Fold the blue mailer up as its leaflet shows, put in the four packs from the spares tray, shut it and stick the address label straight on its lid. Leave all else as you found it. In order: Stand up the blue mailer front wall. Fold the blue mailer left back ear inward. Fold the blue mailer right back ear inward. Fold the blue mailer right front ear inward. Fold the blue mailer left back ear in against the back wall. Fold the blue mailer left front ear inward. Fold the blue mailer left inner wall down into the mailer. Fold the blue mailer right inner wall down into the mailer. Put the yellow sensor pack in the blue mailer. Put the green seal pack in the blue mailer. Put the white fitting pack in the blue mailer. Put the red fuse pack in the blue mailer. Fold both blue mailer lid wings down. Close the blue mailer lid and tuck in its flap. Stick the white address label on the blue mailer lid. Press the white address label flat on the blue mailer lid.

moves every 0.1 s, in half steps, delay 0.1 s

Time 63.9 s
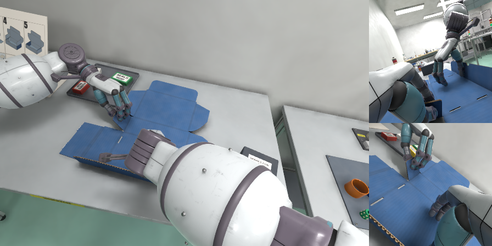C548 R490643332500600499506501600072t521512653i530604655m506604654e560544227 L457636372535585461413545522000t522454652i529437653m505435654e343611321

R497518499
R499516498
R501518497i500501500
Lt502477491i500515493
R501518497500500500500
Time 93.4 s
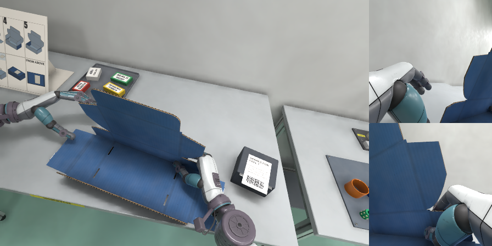C548 R512638331433553552526450583000t524552651i530571654m507566652e565609171 L428631360585550485459547422099t521502653i530382655m506383655e280611282

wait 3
L499498498
hold
Rt500525489i499475488
hold
hold
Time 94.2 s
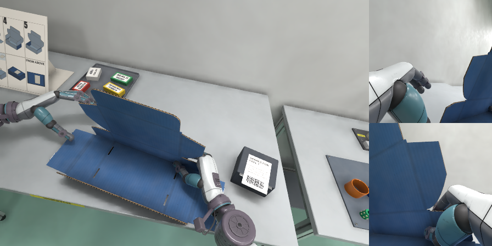C548 R512638331433553552526450583000t524552651i530571654m507566652e565609171 L428630360585550485459547422104t521505653i530379655m506380655e280610282

hold
hold
R500504500
R501508502
R503512503
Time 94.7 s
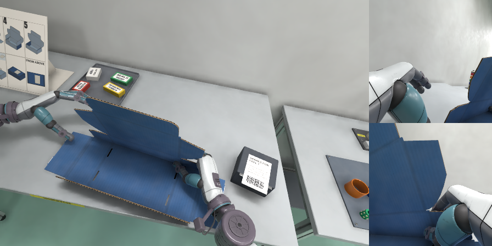C548 R512639331433553552526450583000t524552651i532570654m507567652e565609171 L428630360585550485459547422104t521505653i530379655m506380655e280610282

R503512503t500519492i497482492m500494497
R501508502t500507498i499494498m500498499
R499502503t500499500i501500500m500501500
R500498504i501500500
R500496504500500500500i501498500
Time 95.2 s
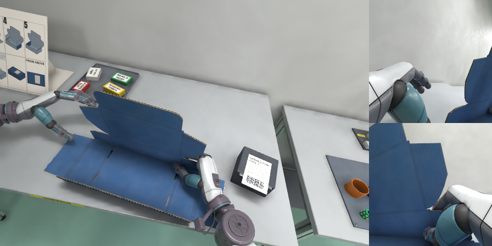C548 R513640331433553552525450583000t525550651i532573655m507567652e564610172 L428630360585550485459547422104t521505653i530379655m506380655e280610282

R502494506i500498499
R502492506t499499500i500500499m500502500
Rt498494500i500504499m500507501
R500498500t497486501i499509499m500511502
Rt496480501i499513499m500514502
